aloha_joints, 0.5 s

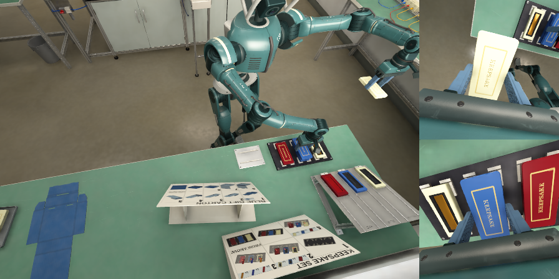R joints 78 0 -98 55 -96 73 -102, 539 36 56, 5 5 -100, -36 -93 -6, 60. L joints 108 55 -94 76 101 -101 2, 515 367 327, 1 -7 -100, -34 -94 6, 60. Torso joints 448. Base. Camera 641 -646 990, -39 26 -88, 53 85 1
[1.888, 0.959, -1.635, 1.328, 1.767, -1.769, 0.042, 0.55, 1.360, -0.009, -1.714, 0.954, -1.681, 1.269, -1.782, 0.55, 0.448, 0.000, 0.000, 0.000]

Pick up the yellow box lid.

[1.888, 0.960, -1.635, 1.329, 1.767, -1.769, 0.042, 0.45, 1.339, -0.013, -1.722, 0.932, -1.690, 1.248, -1.786, 0.45, 0.448, 0.000, 0.000, 0.000]
